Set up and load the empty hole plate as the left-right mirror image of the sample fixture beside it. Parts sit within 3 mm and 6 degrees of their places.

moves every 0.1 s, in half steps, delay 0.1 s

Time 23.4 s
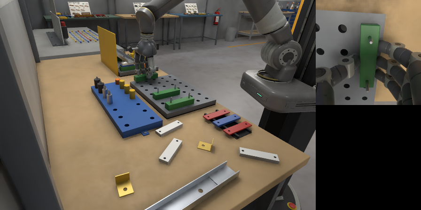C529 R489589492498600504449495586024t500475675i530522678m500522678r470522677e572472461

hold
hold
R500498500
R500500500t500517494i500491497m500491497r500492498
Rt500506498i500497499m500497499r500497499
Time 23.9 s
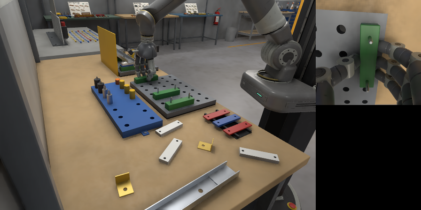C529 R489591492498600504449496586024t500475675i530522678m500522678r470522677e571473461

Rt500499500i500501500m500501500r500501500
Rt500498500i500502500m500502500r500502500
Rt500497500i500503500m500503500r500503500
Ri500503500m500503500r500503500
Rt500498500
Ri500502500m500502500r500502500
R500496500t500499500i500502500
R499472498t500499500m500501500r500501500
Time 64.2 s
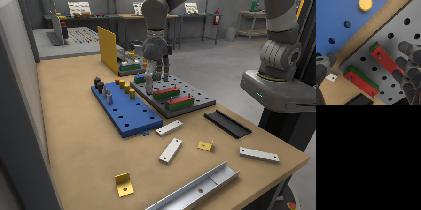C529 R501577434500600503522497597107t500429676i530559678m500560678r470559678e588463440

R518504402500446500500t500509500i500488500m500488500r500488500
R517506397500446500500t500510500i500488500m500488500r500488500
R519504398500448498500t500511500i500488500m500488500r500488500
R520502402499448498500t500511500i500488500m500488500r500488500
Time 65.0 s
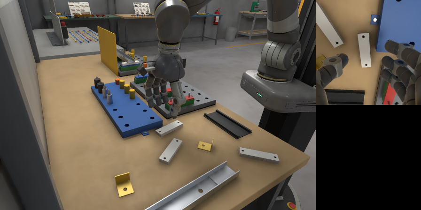C529 R510579390498600503442496581059t500452676i530536678m500535678r470536678e589465430

R521510398498448500500t500501500i500499500r500499500
R519522406500450500500t500506499i500495499m500496499r500495499
R514548429500464500500t500504500i500499500m500499500r500499500
R508564459498480500500t500505500
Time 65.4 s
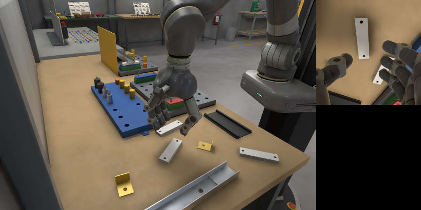C529 R514582370498600503417497556051t500459676i530533678m500533678r470533678e586470422

R504544483498492501500t500502500i500501500r500501500
R500512498498498501500t500508498i500496499m500496499r500496499
Rt500502500i500501500m500501500r500501500
hold
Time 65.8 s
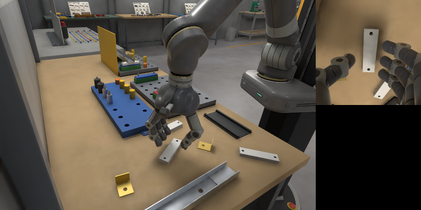C529 R515591364497600502412497547042t500466675i530531677m500531678r470531677e583474418

hold
hold
R499524504
R497546503
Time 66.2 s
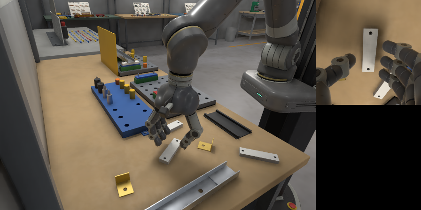C529 R515591364497600501412497547045t500465676i530533678m500533678r470533678e583473419

R495548503e479518495
R496534501
R500518502
hold
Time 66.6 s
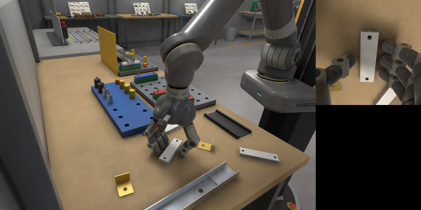C529 R514599365498600501412498547044t500465675i530533678m500533678r470533678e579477417

hold
Rt500507501i500492500m500491500r500492500
R499510504t500510501i500488500m500488500r500488500
R499510504t500511501i500489500r500489500
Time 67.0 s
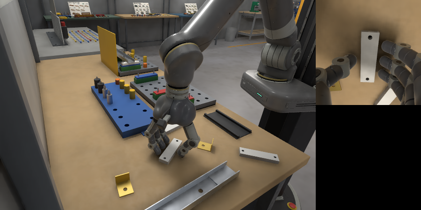C529 R515599365498600501412498547038t500467676i530529678m500529678r470529678e579477418

R497510505t500505500i500495500r500495500
Rt500506500i500497500r500497500
Rt500504499i500499500r500499500
Rt500508498i500497499m500497499r500497499
R497506505t500512496i500495498m500495498r500496498
R498478508r500495498
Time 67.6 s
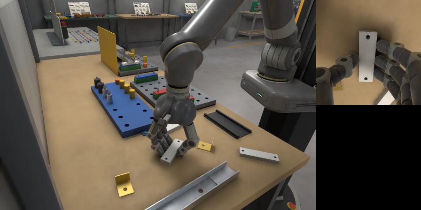C529 R515599365499600500412499547027t500471676i530522678m500522678r470522678e579477418

R500446515503504503500m500495498
R509434546501512502500t500511497
R515446582500522502500
R517462599500526500500
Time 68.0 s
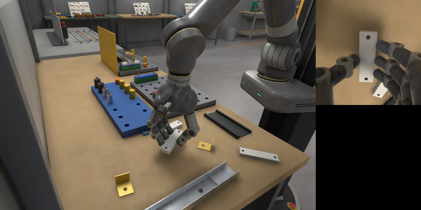C529 R515590370497600502414497551025t500473676i530521678m500521678r470521678e584471422

R518472599500526498500
R518476599502524499500
R517476603502524499500
R517478603500526498500
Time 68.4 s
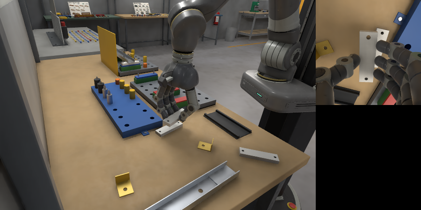C529 R519583392497600502426497567025t500473676i530522678m500522678r470521678e594462433

R517478603500526498500
R517476603502526499500
R518480599502524499500
R516498576502518500500
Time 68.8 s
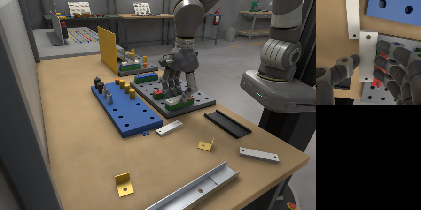C529 R523578415498600502441497580025t500473676i530522678m500522678r470521678e603457443

R511514548500512500500
R504512524500506498500
R502504507502502499500
R500500500
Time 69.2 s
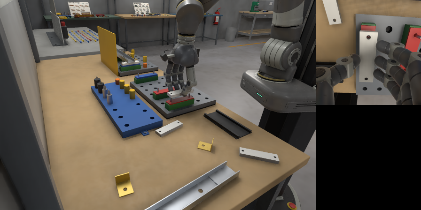C529 R526579427498600502449497586025t500473676i530522678m500522678r470521678e607456447

hold
hold
R500502498498500500500
R500504498497502497500
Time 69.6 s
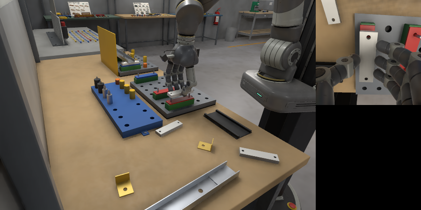C529 R526579427498600503449497586025t500473676i530522678m500522678r470521678e606456447

R500510500
R500514500
hold
hold
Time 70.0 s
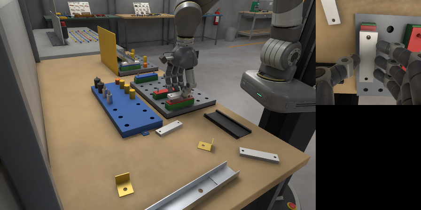C529 R526581427500600502450499587025t500473676i530522678m500522678r470522678e605456446

R500500500
hold
hold
R500508500
R500514500
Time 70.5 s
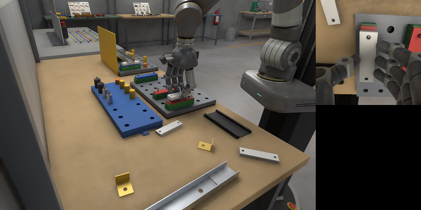C529 R526582427500600502450498587025t500473676i530522678m500522678r470522678e605456446

R500516500
R500516500
hold
R500502500
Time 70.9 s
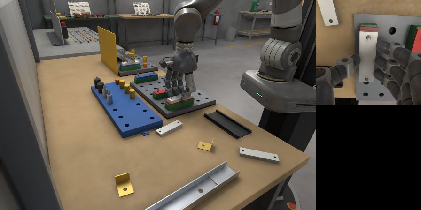C529 R526585427500600502450499587025t500473676i530522678m500522678r470522678e603457446

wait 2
Rt500505498i500497499m500497499r500497499
Rt500500501i500499500m500499500r500499500
Rt500498500i500502500m500502500r500502500
Rt500497500i500503500m500503500r500503500
Rt500496500i500504500m500504500r500504500
Rt500492500i500509500m500509500r500509500
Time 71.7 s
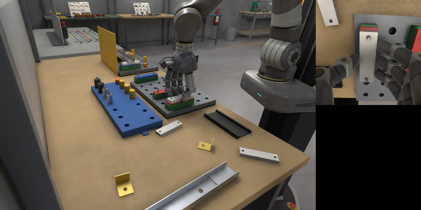C529 R526585427500600502450499587030t500471676i530524678m500524678r470524678e603457446

Rt500495500
Ri500506500m500506500
hold
Rr500501500
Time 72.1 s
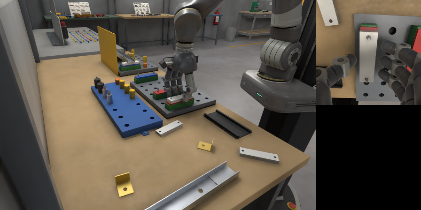C529 R526585427500600502450498587043t500465676i530532678m500532678r470532678e603457445

R500484498
R501456496
R515450481500506502500
R538468454500516500500
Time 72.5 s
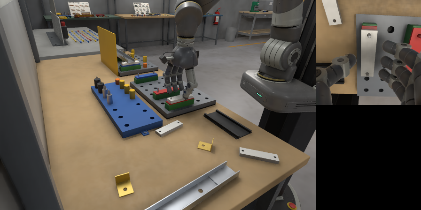C529 R526581426500600502450498587044t500465676i530533678m500533678r470533678e605456446

R554492433500522498500
R558508426500526500500
R561518429500526500500
R562520427500526500500
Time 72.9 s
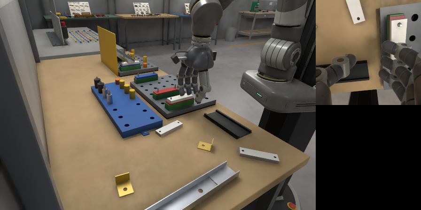C529 R538578411499600502467498594044t500465676i530533678m500533678r470533678e612454447

R562522425500526500500
R562520425500526500500
R564520425500526498500
R562518427500526500500
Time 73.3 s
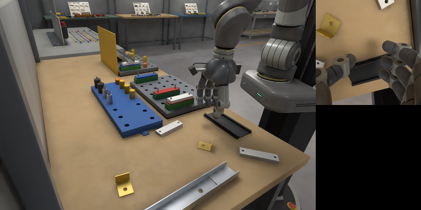C529 R552583395499600503487497599044t500465676i530533678m500533678r470533678e614454443

R559518428498524500500
R561518431498524500500
R559518428500526500500
R559518428500526500500
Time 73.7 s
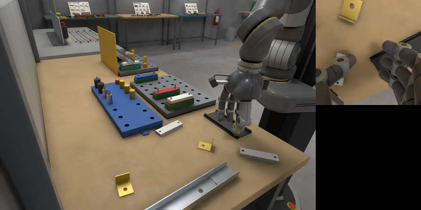C529 R566587378500600503507497600044t500465676i530533678m500533678r470533678e614455437

R559518430499526498500
R557518430498524500500
R544514447500518500500
R522506477
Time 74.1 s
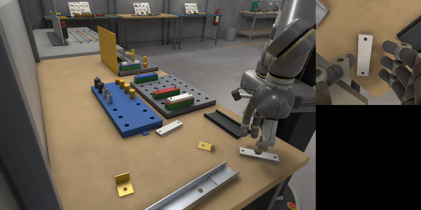C529 R579591363501600504526496597044t500465676i530533678m500533678r470533678e613458428

hold
hold
R500500500498500500500
hold
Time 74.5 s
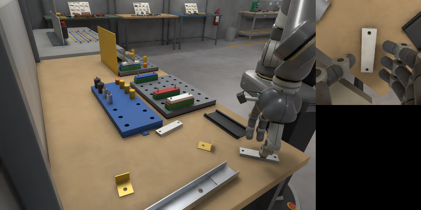C529 R580591361501600503527496596044t500465676i530533678m500533678r470533678e613458427

hold
R500520500
R502540500
R500542500
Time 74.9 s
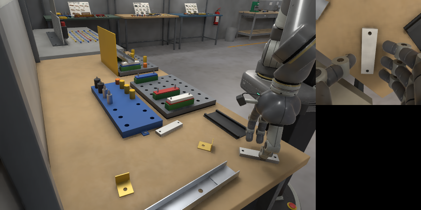C529 R580594361501600503528497596044t500465676i530533678m500533678r470533678e612459426

R500532500
R500516502
hold
R500508502t500499500
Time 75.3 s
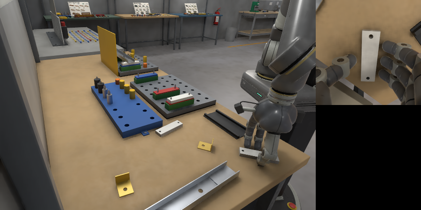C529 R580599361501600502528498596044t500466676i530533678m500533678r470533678e610460422

Rt500498500
Rt500503501i500496500m500496500r500496500
R499506504t500510501i500488500m500488500r500488500
R497506505t500510501
Rt500502500i500499500m500499500r500499500
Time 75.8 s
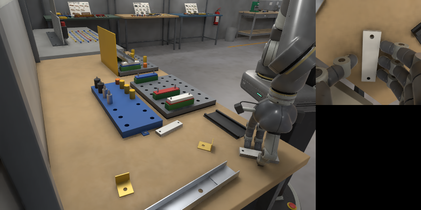C529 R580599361500600501527498596038t500468676i530529678m500529678r470529678e610460423

Rt500507498i500498499m500498499r500498499
R501508504t500510497i500496499m500496499r500496499
Rt500512497i500494499m500494499r500494499
Ri500495499m500495499r500495499
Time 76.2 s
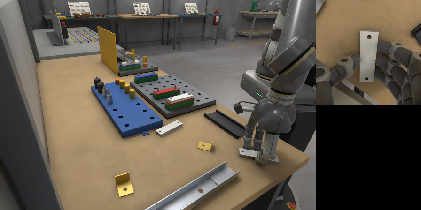C529 R580599361501600502527498596026t500474675i530523678m500523678r470523678e610460423

R501502504
R498474508
R492444515
R475432535502492500500
R457440557500484500500
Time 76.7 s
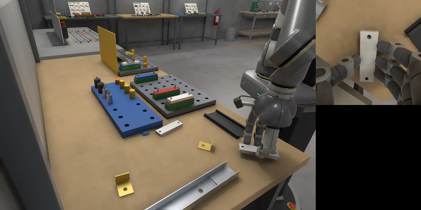C529 R579593362501600503528497596025t500474675i530523678m500523678r470523678e612459427

R443458572500480498500
R438472581502478499500
R436480583502478500500
R436484583502478500500
